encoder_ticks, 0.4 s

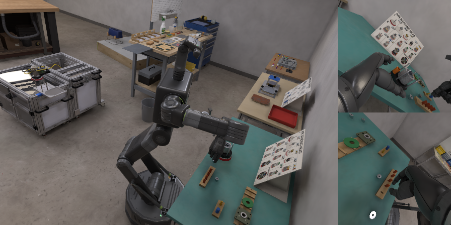R joints 100 21 -121 116 -84 98 14, 320 -163 930, 1 -1 -100, -21 -98 0, 4, tips 15 33 124, 15 60 126, 6 44 74, -10 41 66, -22 39 60. L joints -20 13 1 111 96 -38 3, 362 112 903, 19 -98 -9, -98 -19 0, 96, tips 15 12 123, 21 -106 124, 4 -106 125, -13 -107 122, -28 -104 102. Torso joints 347. Base. Camera 105 -1127 1840, -9 82 -56, 97 21 14
3188,2282,672,3364,1087,3158,2208,4,15,33,124,15,60,126,6,44,74,-10,41,66,-22,39,60,1821,2198,2062,3315,3138,1611,2078,96,15,12,123,21,-106,124,4,-106,125,-13,-107,122,-28,-104,102,347,0,0,2048

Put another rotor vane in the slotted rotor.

3149,2315,646,3355,1069,3127,2254,4,15,33,124,16,60,126,6,44,73,-10,41,66,-21,39,60,1821,2198,2061,3315,3138,1612,2078,96,15,12,123,21,-106,124,4,-106,125,-13,-107,122,-28,-104,102,347,0,0,2048
